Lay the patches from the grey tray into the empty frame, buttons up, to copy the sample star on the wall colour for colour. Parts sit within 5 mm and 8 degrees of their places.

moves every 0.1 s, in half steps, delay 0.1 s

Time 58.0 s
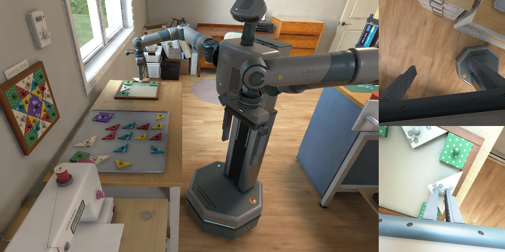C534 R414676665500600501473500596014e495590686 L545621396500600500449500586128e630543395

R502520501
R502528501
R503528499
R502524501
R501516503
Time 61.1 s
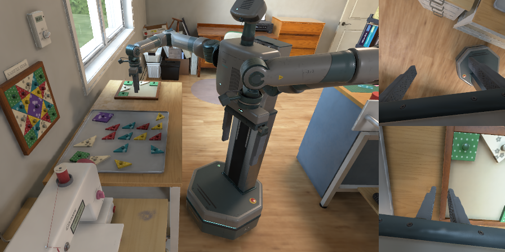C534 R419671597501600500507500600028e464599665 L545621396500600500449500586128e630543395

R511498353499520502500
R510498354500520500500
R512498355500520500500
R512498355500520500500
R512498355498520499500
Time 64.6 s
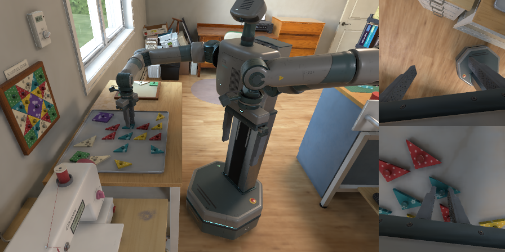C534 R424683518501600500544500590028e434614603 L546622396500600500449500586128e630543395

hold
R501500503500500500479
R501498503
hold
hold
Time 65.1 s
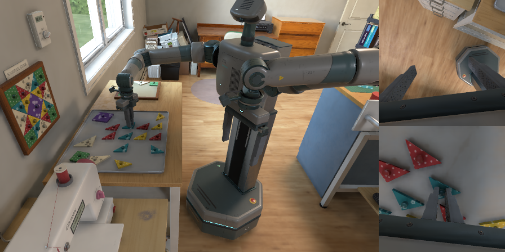C534 R424684518501600500544500590014e434614603 L546622396500600500449500586128e630543395

R501492503
R501482503
R501468503
R500454504500498500500
R496446516500494500500
R494446531500488500500
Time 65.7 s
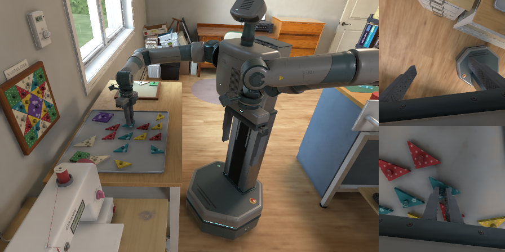C534 R424679519500600500543500590014e434611604 L546622396500600500449500586128e630543395

R490454556500482500500
R483464580500472500500
R476476606500464500500
R474486625500458500500
R472492638500454500500
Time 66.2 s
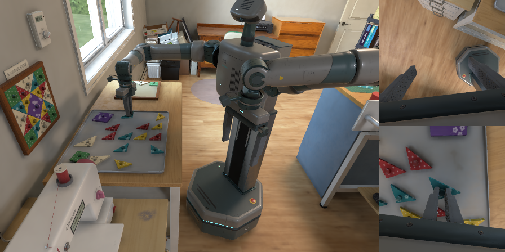C534 R421671532500600500527500596014e436607618 L546622396500600500449500586128e630544395

R472494642500452500500e544482618
R470496646500452500500e549480614
R470498646500452500500e551478606
R471500644503452499500
R472498642502452501500
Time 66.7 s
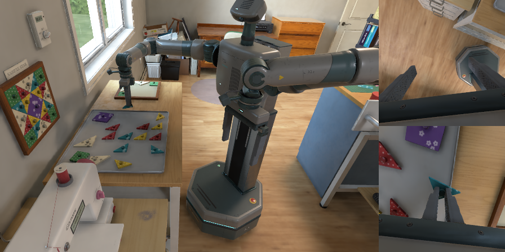C534 R415671560500600500495500600014e446603642 L546622396500600500449500586128e630544395

R472498642502452501500
R472498642500452500500
R472498642500450500500
R470500641500450500500
R469500638502450501500
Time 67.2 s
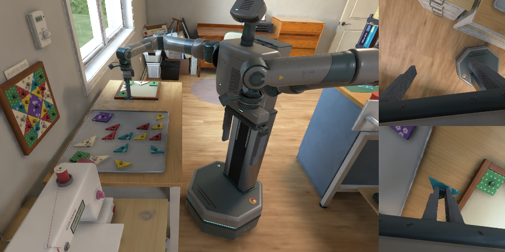C534 R408671589501600500462500592014e459600659 L546621396500600500449500586128e630544396

R468500640502452501500
R470498641502452501500
R471496644500452500500
R472498642500450500500
R472500642500450500500
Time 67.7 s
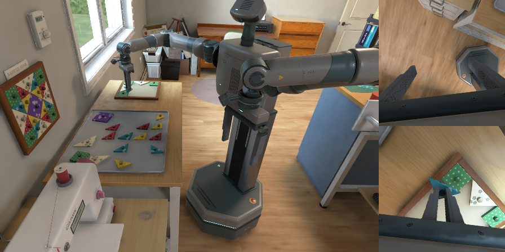C534 R402671617501600500433500574014e469598670 L545622396500600500449500586128e630544396

R473506636502452501500
R475512628501456503500
R477516611501460503500
R483518593502468501500
R487516568502476501500
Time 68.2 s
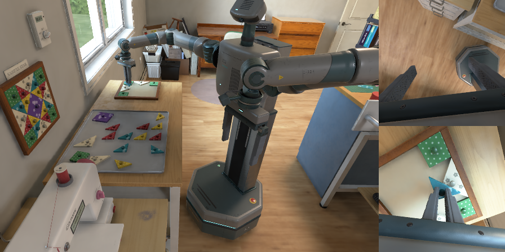C534 R396673642500600500413500550014e475597674 L545621396500600500449500586128e630544396

R492514548502484501500
R495508529502490501500
hold
hold
hold
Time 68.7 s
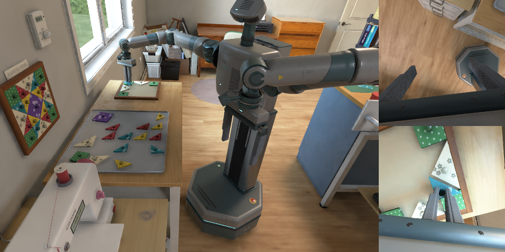C534 R394676651500600501409500541014e475597674 L545621396500600500449500586128e630544396

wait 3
R504496497
hold
R504496497
hold
hold
R503510499
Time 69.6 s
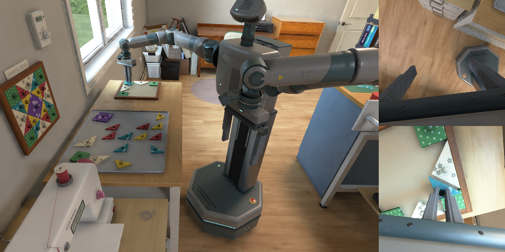C534 R394675650500600501409500541014e475597674 L545621396500600500449500586128e630544396

R503520499499498502500
R503530499
R503530499
R499524502
R494518503
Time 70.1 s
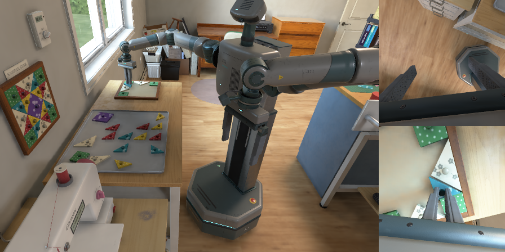C534 R394681650500600500409500541014e475597674 L545621396500600500449500586128e630544396

R492510502
R496508500500500500515
R500504500500500500514
hold
hold
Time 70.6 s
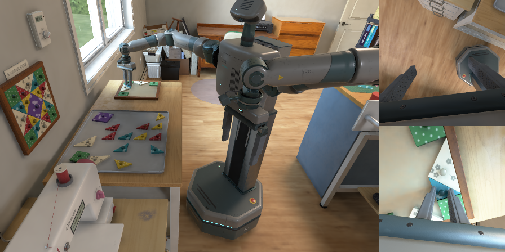C534 R393683651500600500409500541028e474598673 L545621396500600500449500586128e630544396

R502494501
R503488499
R501478498
R502464497
R504454493
R507450479
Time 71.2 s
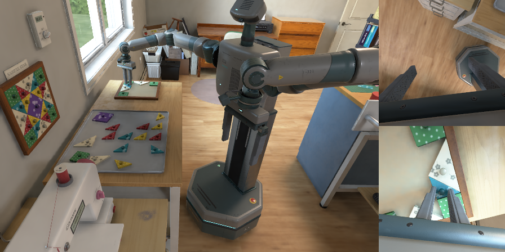C534 R393679651500600500409500541028e474597674 L545621396500600500449500586128e630544396

R510454457
R514462430
R520472406
R525482381e473502483
R528490367e465502476
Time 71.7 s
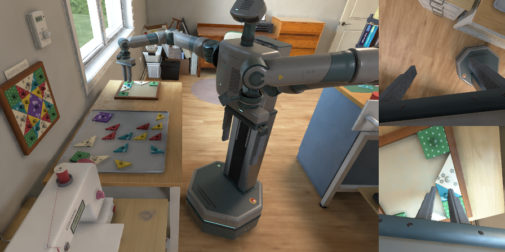C534 R395672639500600500409499541028e473597673 L545621396500600500449500586128e630543396

R530494359
R531496357498502499500
R534496356
R534498356
R533498358
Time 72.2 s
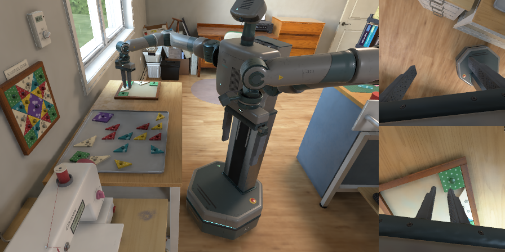C534 R401671611500600500409500541028e464599665 L545622396500600500449500586128e630543395

R531500357
R531498357e437512428
R531498357e437510424
R531498357500502500500
R530498359
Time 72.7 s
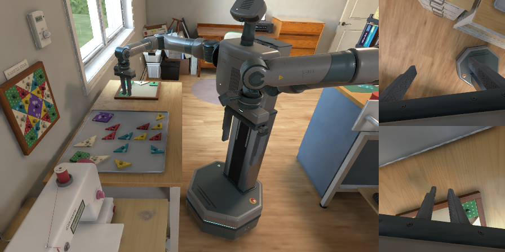C534 R407671582500600500409500542028e452601652 L545622396500600500449500586128e630543395

R529498356
R528498358
R531498357
R531498357
R533498358e451506382
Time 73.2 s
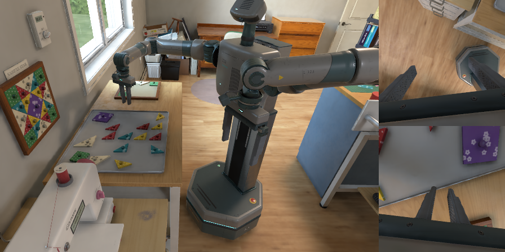C534 R413671553500600501409500542028e441605631 L545622396500600500449500586128e630543395

R533498358e457508376
R533498358e462504374
R533496358
R533500358
R532504360
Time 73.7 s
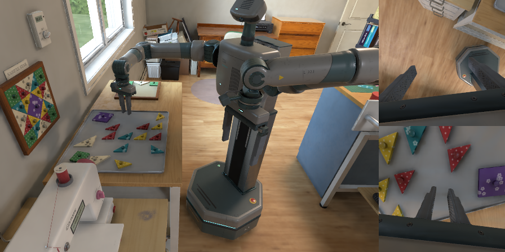C534 R419671525500600501409500542028e433606605 L546622396500600500449500586128e630543395

R530514368499502502500
R526522379
R521528400
R517530420
R512526445
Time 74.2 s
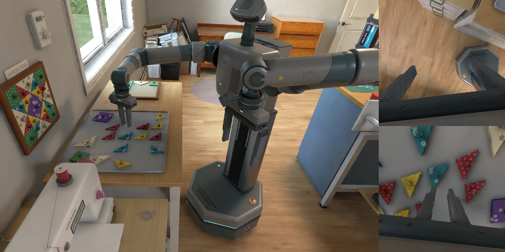C534 R424675500500600501410499543028e432609582 L546622395500600500449500586128e630543395

R509520464
hold
R502504492498500499500
R500500500
hold
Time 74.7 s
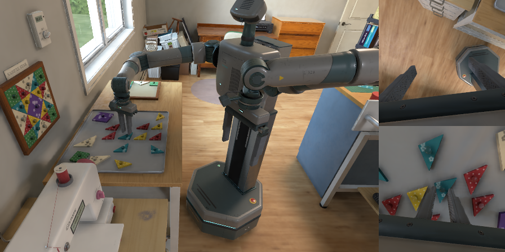C534 R426678493500600501410500543028e433611578 L546622396500600500449500586128e630543395

hold
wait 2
R502498505
R501500507
hold
hold
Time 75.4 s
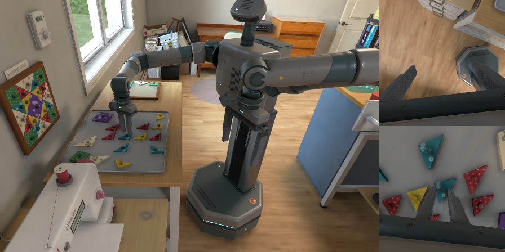C534 R425679494500600500410500543028e433611578 L546622396500600500449500586128e630543395

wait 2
R500510500
R498520499
R498526499
R498524499
R499516502
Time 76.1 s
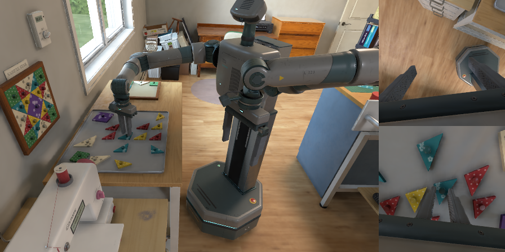C534 R425682493500600501410500543028e433613578 L546622396500600500449500586128e630543395

R499510502
R501504503
hold
hold
R501498503500500500479
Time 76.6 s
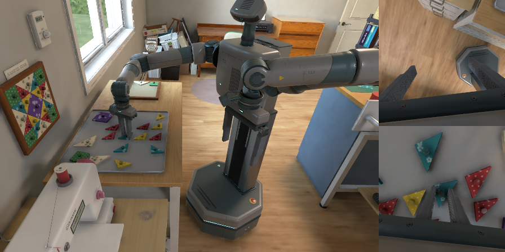C534 R425684493500600500410500543028e433614578 L546622396500600500449500586128e630543395

hold
R501498503
hold
R501494503
R501484503
R501468503
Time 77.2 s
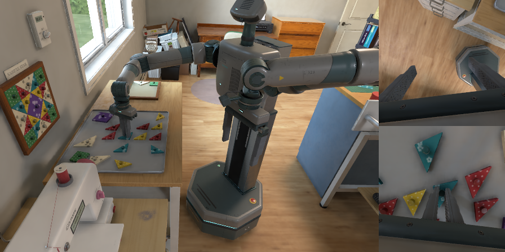C534 R425683493500600501410500543014e433613578 L546622396500600500449500586128e630543395

R502452505
R502444517
R501446535
R503454561
R500464587500498500500
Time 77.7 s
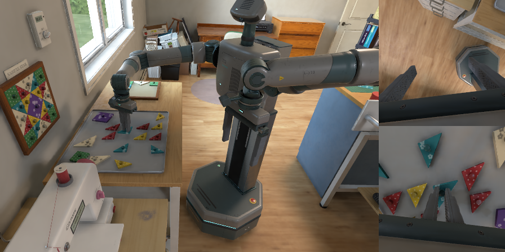C534 R425674497500600500410500543014e432609582 L546622395500600500449500586128e630543395

R501474615
R501486635
R503494648501498498500
R502498652
R502498654501496498500e530488640
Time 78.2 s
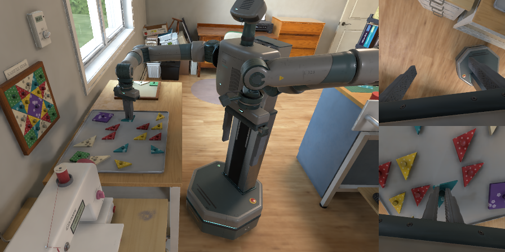C534 R425671523500600500409500542014e434607607 L546622396500600500449500586128e630543395

R502498654e538482642
R503500655
R503500655501498498500
R503498655
R504498653501498498500
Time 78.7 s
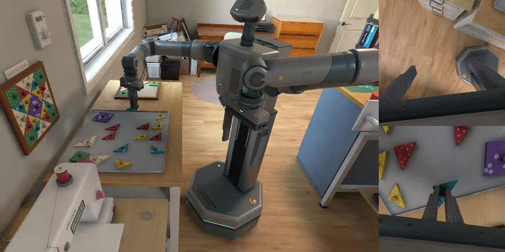C534 R425671553500600500408500540014e443604637 L546622396500600500449500586128e630544396

R504498653500498500500
R504498653500496500500
R502498654
R502498654
R502498652502498501500
